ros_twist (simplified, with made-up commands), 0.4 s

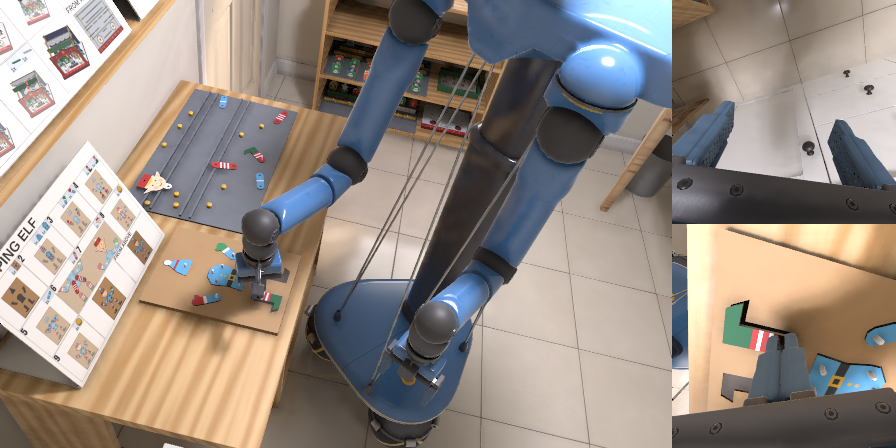R 548 -61 33, 0 0 -100, 93 -37 0, 5. L 408 303 53, 3 1 -100, -26 97 0, 94. Base. Camera 964 578 1120, -47 -49 -74, -80 58 13

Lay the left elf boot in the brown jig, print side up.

right_twist: {linear: {x: 0.005, y: -0.001, z: -0.013}, angular: {x: 0.00, y: 0.00, z: 0.00}}
right_gripper: {position: 0.000}
left_twist: {linear: {x: 0.000, y: 0.000, z: 0.000}, angular: {x: 0.00, y: 0.00, z: 0.00}}
left_gripper: {position: 0.094}
cmd_vel: {linear: {x: 0.000, y: 0.000}, angular: {z: 0.000}}
